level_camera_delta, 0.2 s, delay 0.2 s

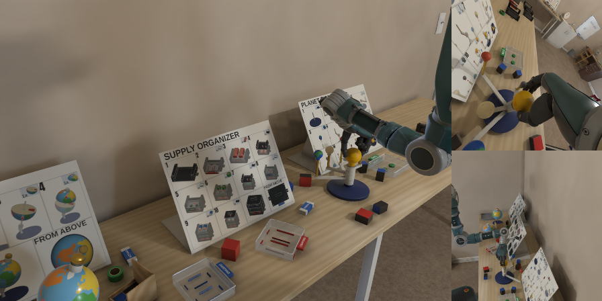R 434 554 1107, -1 100 1, 96 0 29, 45, tips 15 17 124, 24 76 125, 7 77 125, -10 43 56, -22 42 51. Base. Camera 709, -1 44 90, 100 2 0

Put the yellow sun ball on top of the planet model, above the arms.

R499501500499515499485t503519496i498489498m500489497r500500501l500500500
